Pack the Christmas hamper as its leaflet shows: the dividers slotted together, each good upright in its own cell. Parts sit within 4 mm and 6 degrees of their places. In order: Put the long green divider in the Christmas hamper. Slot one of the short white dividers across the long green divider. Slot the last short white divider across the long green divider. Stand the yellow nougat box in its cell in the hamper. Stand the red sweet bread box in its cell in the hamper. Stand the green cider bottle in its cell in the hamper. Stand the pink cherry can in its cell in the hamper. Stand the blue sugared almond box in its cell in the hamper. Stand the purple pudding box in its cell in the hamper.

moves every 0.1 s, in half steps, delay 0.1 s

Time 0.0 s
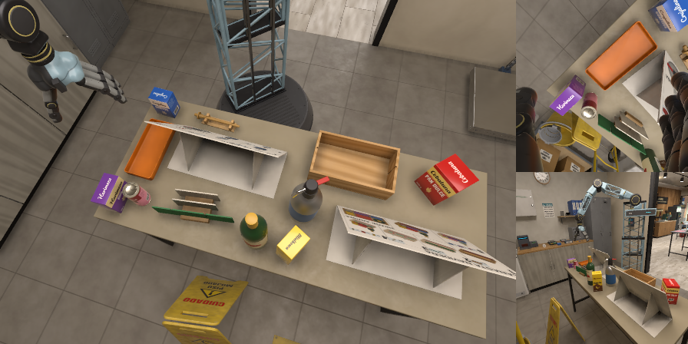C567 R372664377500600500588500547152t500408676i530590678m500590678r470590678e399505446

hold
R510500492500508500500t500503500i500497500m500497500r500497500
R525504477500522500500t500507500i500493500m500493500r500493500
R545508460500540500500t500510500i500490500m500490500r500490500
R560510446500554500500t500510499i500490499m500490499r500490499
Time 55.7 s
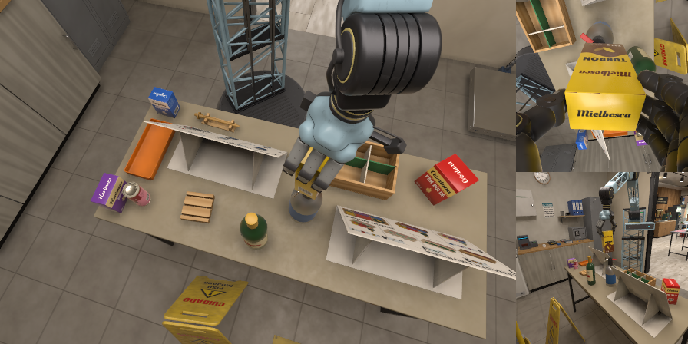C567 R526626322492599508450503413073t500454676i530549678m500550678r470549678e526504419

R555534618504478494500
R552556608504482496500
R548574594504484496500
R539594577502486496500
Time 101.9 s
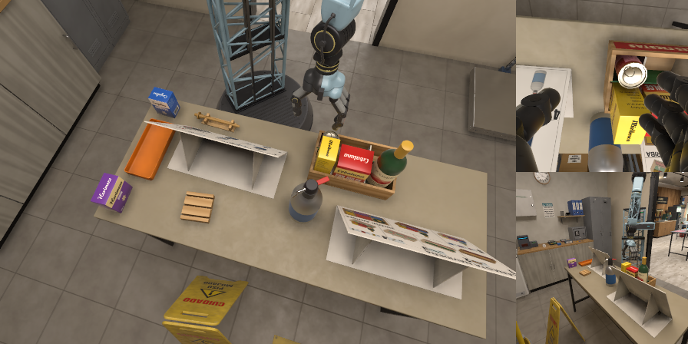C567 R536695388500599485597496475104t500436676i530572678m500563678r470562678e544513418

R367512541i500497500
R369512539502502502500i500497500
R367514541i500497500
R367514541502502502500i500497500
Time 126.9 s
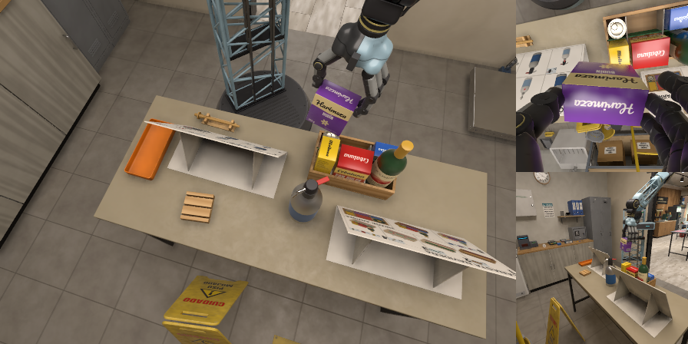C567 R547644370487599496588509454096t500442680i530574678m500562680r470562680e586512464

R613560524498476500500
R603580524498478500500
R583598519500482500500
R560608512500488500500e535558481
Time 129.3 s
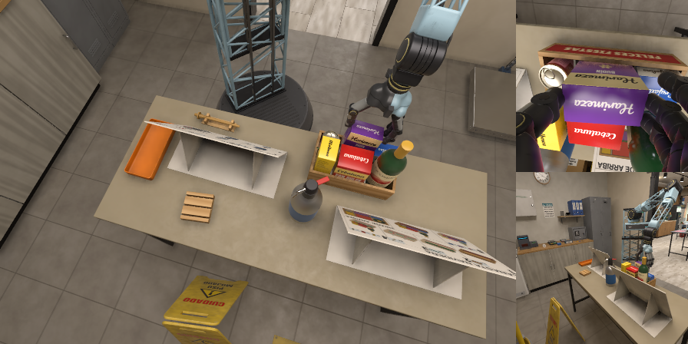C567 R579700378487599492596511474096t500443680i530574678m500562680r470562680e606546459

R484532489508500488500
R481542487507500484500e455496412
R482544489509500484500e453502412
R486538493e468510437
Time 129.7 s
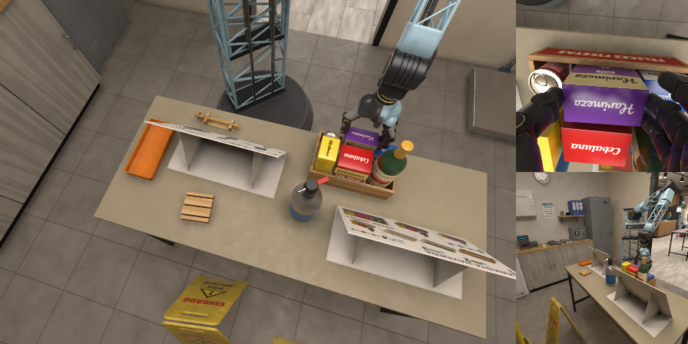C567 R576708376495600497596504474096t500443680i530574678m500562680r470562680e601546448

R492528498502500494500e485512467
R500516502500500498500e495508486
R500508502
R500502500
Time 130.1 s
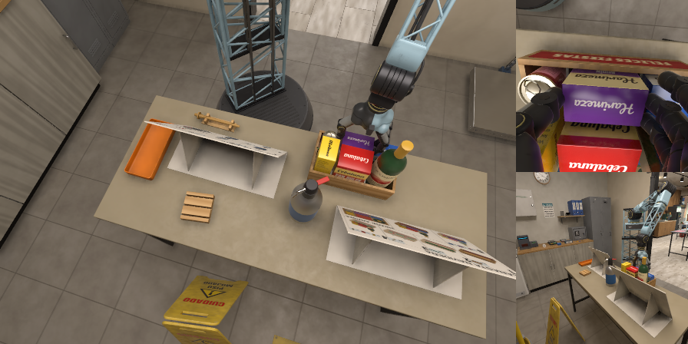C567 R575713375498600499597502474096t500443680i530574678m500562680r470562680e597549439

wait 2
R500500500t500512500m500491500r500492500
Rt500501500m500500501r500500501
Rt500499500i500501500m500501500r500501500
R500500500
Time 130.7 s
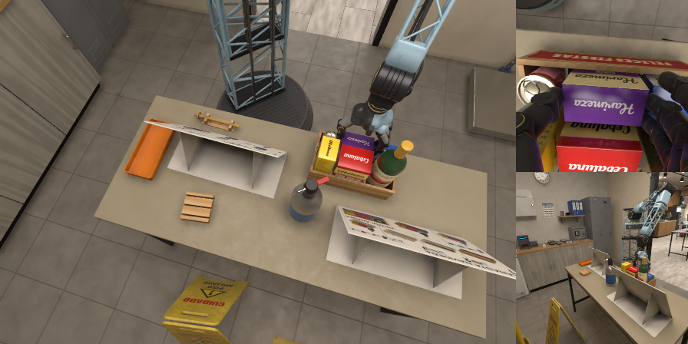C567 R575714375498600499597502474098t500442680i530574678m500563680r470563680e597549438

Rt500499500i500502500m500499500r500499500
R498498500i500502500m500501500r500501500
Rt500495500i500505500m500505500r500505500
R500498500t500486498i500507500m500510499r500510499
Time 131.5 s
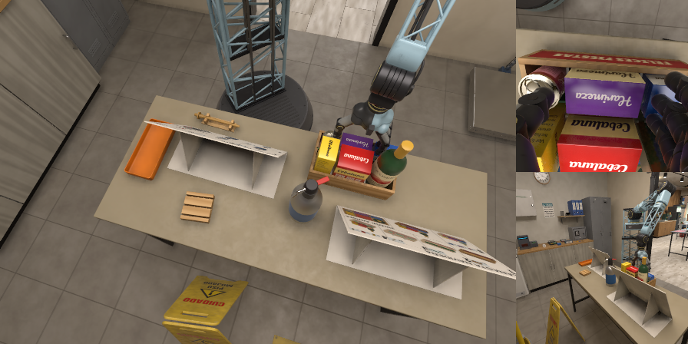C567 R575713375498600499597502474123t500427678i530582678m500574679r470573679e597548439

R502432504
R501404514i500498500
R507386534i500498500
R510386552i500497500r500501500
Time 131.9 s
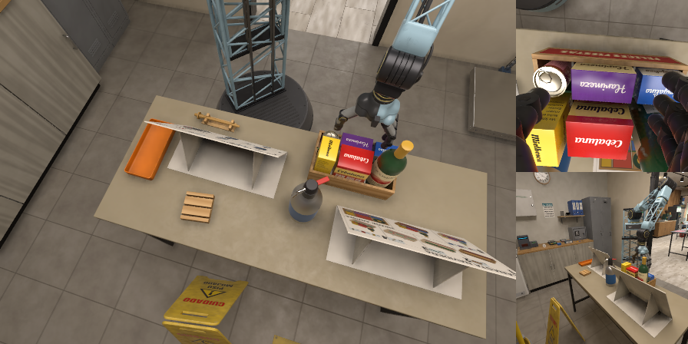C567 R575700376498600499597501474129t500423676i530579678m500575678r470575678e596539445

R514406554
R512434544
R507468526
R502490510
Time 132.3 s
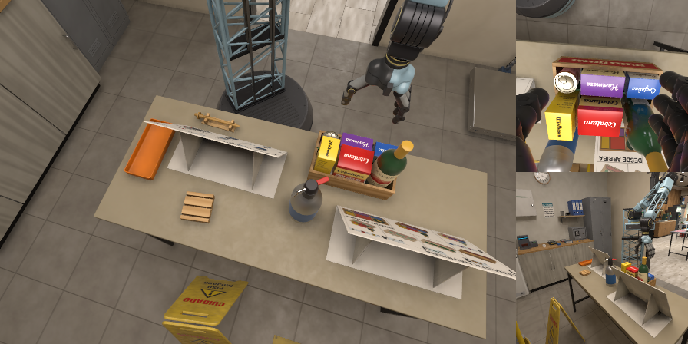C567 R578680386499600498597501474129t500423676i530576678m500575678r470576678e594523461

R500500500502500500500
hold
R498500500
hold
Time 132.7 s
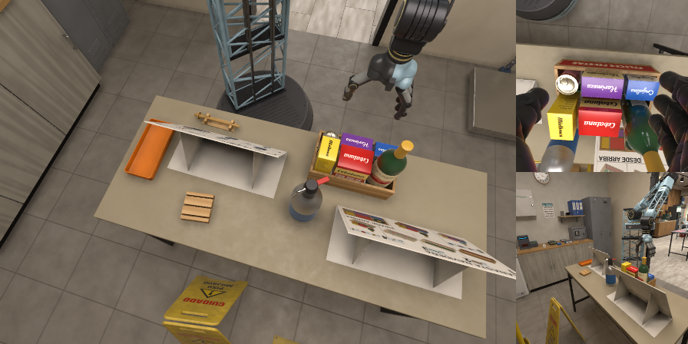C567 R578679387498600499597501474129t500423676i530576678m500575678r470576678e594522463

hold
hold
hold
hold
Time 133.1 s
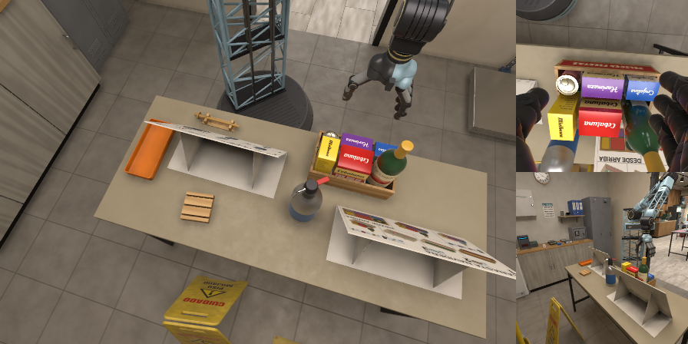C567 R578679387498600499597501474129t500423676i530576678m500575678r470576678e594522463

hold
hold
hold
hold
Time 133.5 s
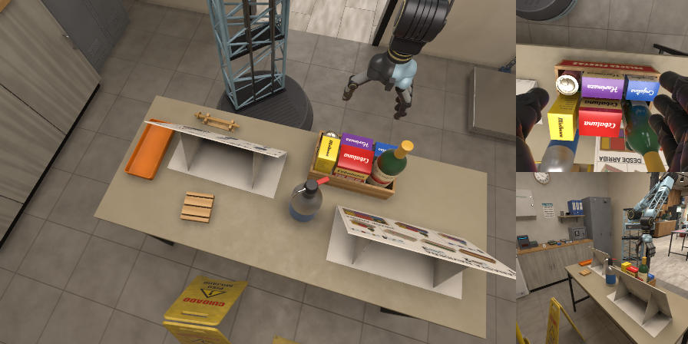C567 R578679387498600499597501474129t500423676i530576678m500575678r470576678e594522463

done
